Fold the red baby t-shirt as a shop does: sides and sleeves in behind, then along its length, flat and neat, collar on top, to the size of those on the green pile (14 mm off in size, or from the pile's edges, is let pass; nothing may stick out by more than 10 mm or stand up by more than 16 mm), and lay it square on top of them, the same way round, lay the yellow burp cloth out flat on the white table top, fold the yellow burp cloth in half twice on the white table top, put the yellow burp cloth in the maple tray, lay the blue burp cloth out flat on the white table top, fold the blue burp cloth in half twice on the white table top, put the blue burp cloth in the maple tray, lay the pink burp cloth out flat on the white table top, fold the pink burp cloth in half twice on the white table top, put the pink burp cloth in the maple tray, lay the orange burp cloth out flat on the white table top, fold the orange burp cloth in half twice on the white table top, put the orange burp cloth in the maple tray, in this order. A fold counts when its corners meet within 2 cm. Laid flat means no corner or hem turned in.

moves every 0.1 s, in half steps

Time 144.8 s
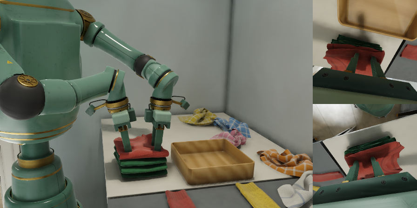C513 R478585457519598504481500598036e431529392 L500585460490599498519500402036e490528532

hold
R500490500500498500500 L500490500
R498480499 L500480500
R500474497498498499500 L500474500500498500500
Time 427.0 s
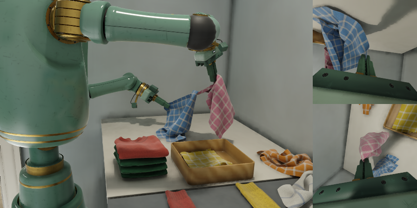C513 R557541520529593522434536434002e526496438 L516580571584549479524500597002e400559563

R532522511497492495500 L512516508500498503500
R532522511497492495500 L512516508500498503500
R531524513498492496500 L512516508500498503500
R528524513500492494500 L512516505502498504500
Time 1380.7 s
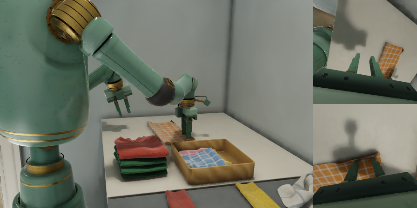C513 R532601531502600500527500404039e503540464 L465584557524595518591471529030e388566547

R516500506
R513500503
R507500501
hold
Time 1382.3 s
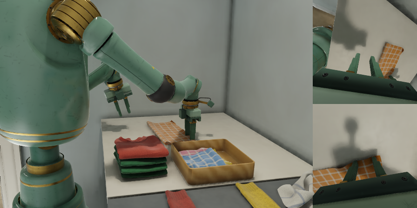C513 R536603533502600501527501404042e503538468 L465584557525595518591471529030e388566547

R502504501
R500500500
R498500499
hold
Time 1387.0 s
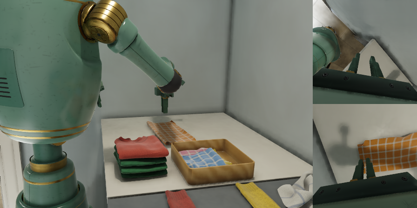C513 R511588578502600501535500406009e512538505 L428584581514595527569471566030e363566538

R500500500500500500503
R498498499500500500497
hold
hold
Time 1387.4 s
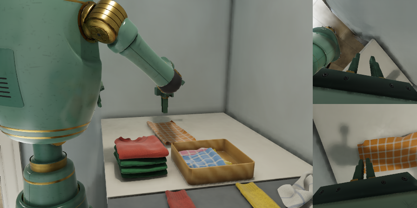C513 R511588578502600501535500406008e512538505 L428584581514595527569471566030e363566538

hold
R500508497
R501518496
R501524496500498500503
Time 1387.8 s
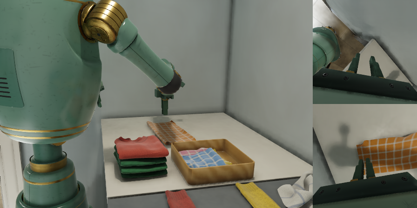C513 R511591577502600500535500406008e511539505 L428584581514595527569471566030e363566538

R503526497501498498503
R503528497501500498497
R504530498500500500500
R510530501
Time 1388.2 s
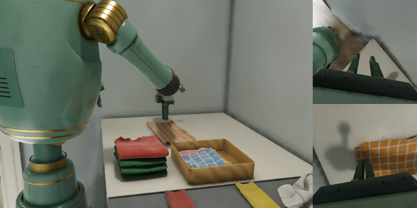C513 R512598577502600500536500407006e510541504 L428584581514595527569471566030e363566538

R517526504
R522516514
R524506521
R522500521
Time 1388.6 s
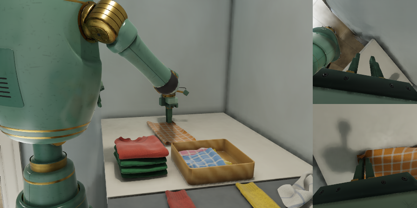C513 R516601580502600500536500407006e509539508 L428584581514595527569471566030e363566538

R523498519
R518498515
R514498512
R509498505
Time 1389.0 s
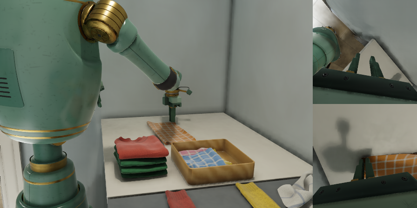C513 R520601583502600500536500407006e508537512 L428584581514595527569471566030e363566538

R503498503
hold
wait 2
R500500500
R499502502502500501500
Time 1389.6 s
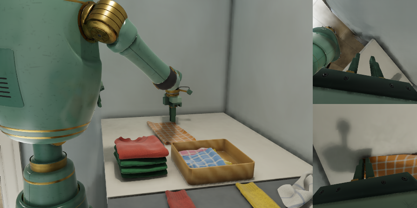C513 R521601584502600501536500407006e508536513 L428584581514595527569471566030e363566538

R497504503
hold
R500502500
R500502500
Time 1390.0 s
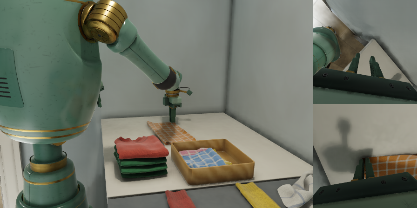C513 R520602584502600501536501407006e507536513 L428584581514595527569471566030e363566538

R497504500
hold
R500502500
hold
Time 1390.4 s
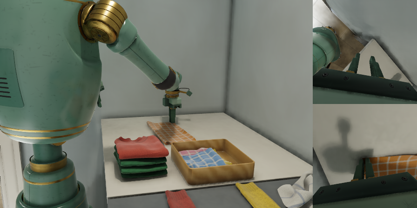C513 R520602584502600501536501407006e507536513 L428584581514595527569471566030e363566538

hold
R501486498
R503474497
R501470496
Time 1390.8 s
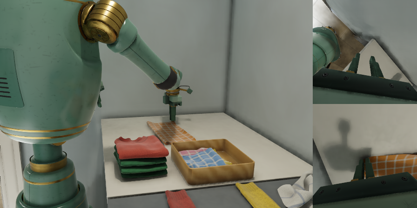C513 R521599584502600501536501407006e508536512 L428584581514595527569471566030e363566538

R497468495500500500511
R485468493498502499500
R471472491496506499509
R462480489496506499500
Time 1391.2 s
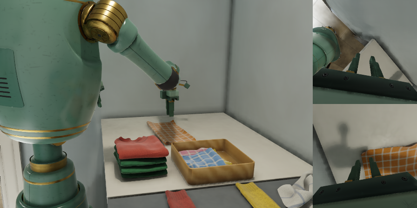C513 R517593583502600500534499406026e510536510 L428584581514595527569471566030e363566538

R459488489496506499508
R459496489496506499500
R462502489496504499505
R468506491497502500500
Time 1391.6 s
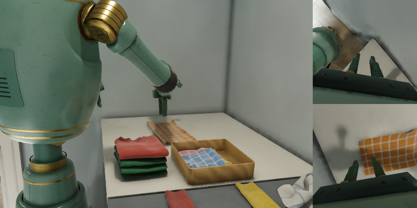C513 R508592580504600497530496405039e508539509 L428584581514595527569471566030e363566538

R474506494497502500500
R485504496
hold
hold
R501502498
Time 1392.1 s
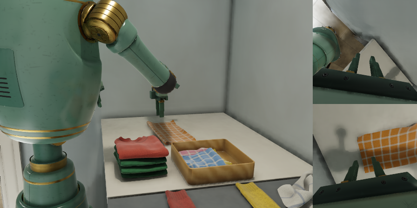C513 R505593579504600496529495404039e507540509 L428584581514595527569471566030e363566538

R500512500500502500500
R500522500
R500530500499504502500
R502534501
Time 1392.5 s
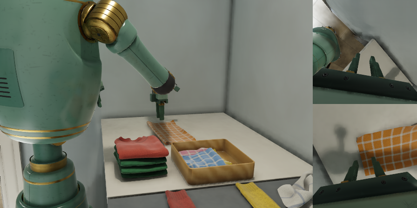C513 R505597579503600496528495404039e506540510 L428584581514595527569471566030e363566538

R502532501498504499500
R500526500
R500516500
R500508500
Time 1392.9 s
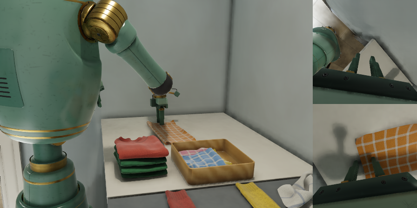C513 R506603580503600495526494404039e504541511 L428584580514595527569471566030e363566538

hold
R501504498
hold
R500502500
hold
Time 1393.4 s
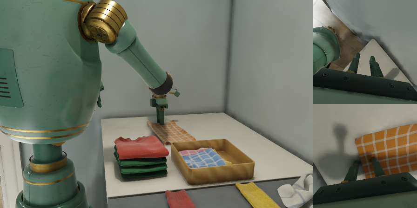C513 R506603580503600495526494404039e504541511 L428584580514595527569471566030e363566538

R500502500500500500496
R500504497
R502502494498500499495
R501502493
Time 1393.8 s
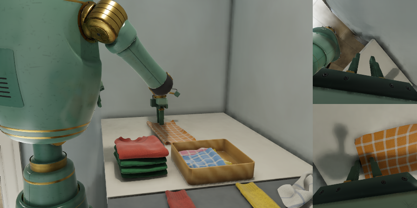C513 R506603580503600495526494404030e504541510 L428584581514595527569471566030e363566538

R502502491500500500496
R502504491
R504504493498500499496
R502502491
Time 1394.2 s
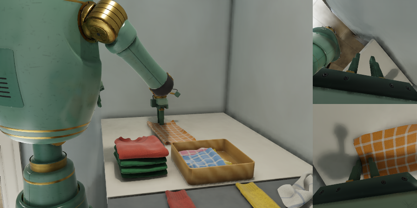C513 R506603578504600495526494404023e505542509 L428584581514595527569471566030e363566538

R502502491497500500496
R501504493
R501504493500500500496
R501504493
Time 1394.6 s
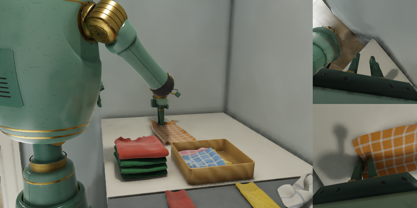C513 R506603577503600495526494404015e505542508 L428584581514595527569471566030e363566538

R501504493500500500496
R501502493
R502504494500500500497
R502504494
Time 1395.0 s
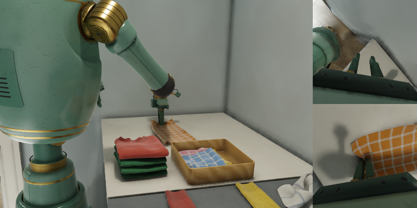C513 R507603576503600495526494404007e506542507 L428584581514595527569471566030e363566538

R502502494500502500497
hold
hold
R500504497
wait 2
R502488494504498501500
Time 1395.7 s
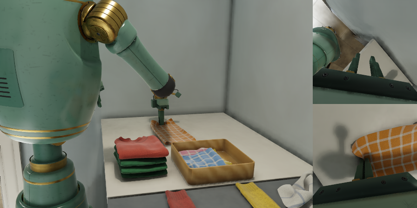C513 R507603576503600495525494403003e506542507 L428584581514595527569471566030e363566538

R505474491509498502500
R505464488510498503500
R503460484512498505500
R504458483515500504500
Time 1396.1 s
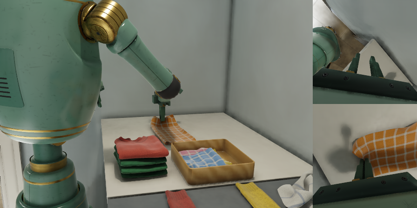C513 R508596573501600503527502404003e511543500 L428584581514595527569471566030e363566538

R505458478515500504500
R509460474515498504500
R511466468515498504500
R514468462516498506500
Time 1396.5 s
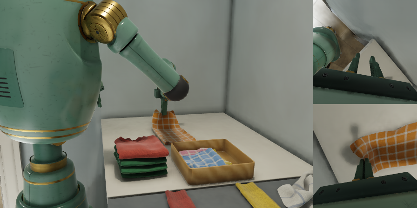C513 R510587568498599515527514405003e517542488 L428584581514595527569471566030e363566538

R516468453516498506500
R518470445516498506500
R519476440513498506500
R518486442512498505500e513484419
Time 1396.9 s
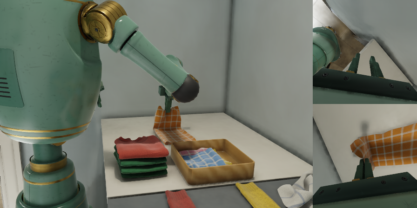C513 R514581556494596526528527408003e523538470 L428584581514595527569471566030e363566538

R518494445509498502500e508484426
R518504445502498501500e508480438
R518514445494498500500
R515522448493498499500
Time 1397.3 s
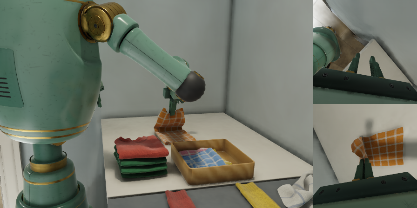C513 R517581543493596528529529409003e525534456 L428584581514595527569471566030e363566538

R514526452493498496500
R516526456493498496500
R515528460491498498500
R510528467488498498500
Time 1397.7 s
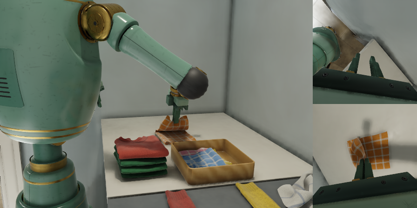C513 R521587534494597523531523408003e525531449 L428584581514595527569471566030e363566538

R508528472487498497500
R507526477487498494500
R504520483488500495500
R502512488
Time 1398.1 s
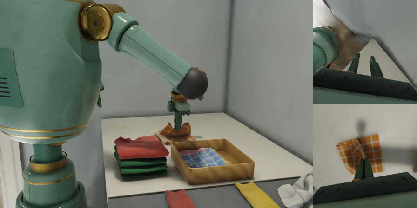C513 R522593528497599513532514406003e525531449 L428584581514595527569471566030e363566538

hold
hold
hold
hold
R501502498506500502500
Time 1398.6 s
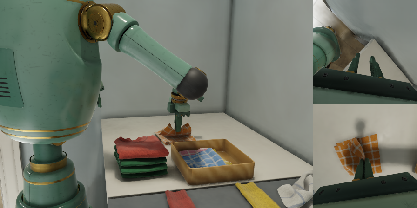C513 R522594528497599514532514406003e525531449 L428584581514595527569471566030e363566538

R501504498515500504500
R501504496519502506500
R501506496522502505500e488494458
R502506494525502508500
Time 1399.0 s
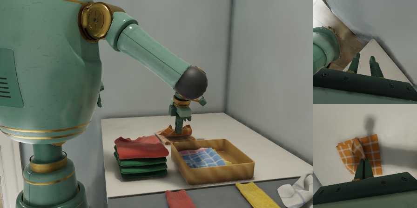C513 R523595527493596528530529409003e523530442 L428585581514595527569471566030e363566538

R501506493526502509500
R501506493528502508500
R501508496528502508500
R501508496525500508500
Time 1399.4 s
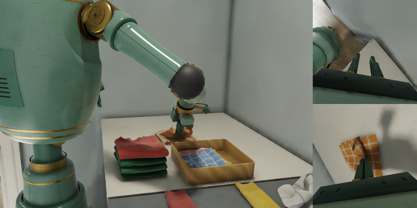C513 R523597526487587547526549417003e520527432 L428584580514595527569471566030e363566538

R500508497523500507500
R500508497520502507500
R503506497516502506500
R501504498509500502500
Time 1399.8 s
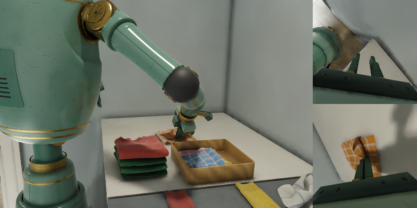C513 R524599525484579559523561424003e516528428 L428584581514595527569471566030e363566538

R500502500503500500500
hold
hold
R498498499498500499505
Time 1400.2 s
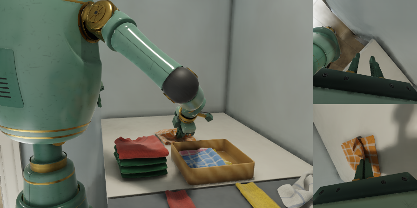C513 R524599525484579559523561424003e515529428 L428584581514595527569471566030e363566538

R498498499496500499508
R498498499493500499500
R498496499493500499508
R500498497493500496500
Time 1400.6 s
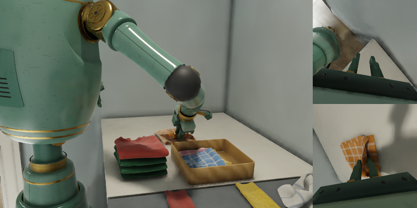C513 R523598525485582555524557421019e517528428 L428584581514595527569471566030e363566538

R501498496490500497500
R500498494487500497500
R501500493483500496500
R503500487478500495500
